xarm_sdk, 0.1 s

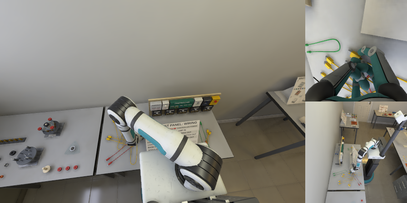R 433 249 818, 47 -11 -88, -56 73 -39, 24, tips 0 32 89, 20 -7 146, -1 -8 125, -12 17 146, 16 5 106. Base. Camera 15 179 1875, 59 -9 -80, -14 -99 0
arm.set_servo_cartesian([432.9, 248.7, 817.7, -156.0, 16.4, -135.5])
arm.set_gripper_position(131)
arm.move_thumb(0.0, 31.5, 88.7)
arm.move_index(19.6, -6.6, 146.4)
arm.move_middle(-0.8, -8.2, 125.5)
arm.move_ring(-12.4, 16.7, 146.2)
arm.move_little(16.1, 4.7, 105.6)
base.move(0.0, 0.0, 0.0)

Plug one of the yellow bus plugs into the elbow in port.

arm.set_servo_cartesian([432.6, 248.9, 818.7, -156.0, 16.3, -135.0])
arm.set_gripper_position(163)
arm.move_thumb(0.0, 28.5, 99.8)
arm.move_index(20.3, -7.2, 146.4)
arm.move_middle(-11.7, -16.4, 107.8)
arm.move_ring(-12.9, 17.2, 146.1)
arm.move_little(19.7, 6.3, 93.5)
base.move(-0.1, 0.0, 0.0)
